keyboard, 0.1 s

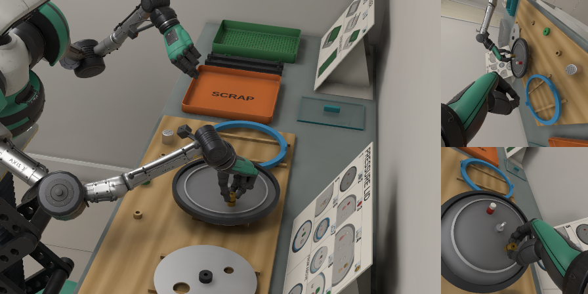R 91 1050 1406, -1 100 -1, 69 1 72, 13, tips 14 31 124, 23 59 126, 6 59 125, -11 43 56, -22 42 51. L -14 932 1783, 64 77 2, -3 0 100, 0, tips 12 -41 123, 17 -49 125, 7 -45 63, -10 -43 56, -22 -42 51. Base. Camera 1149, 3 55 84, 100 -6 0

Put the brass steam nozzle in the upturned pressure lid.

R> r1 e12 x12
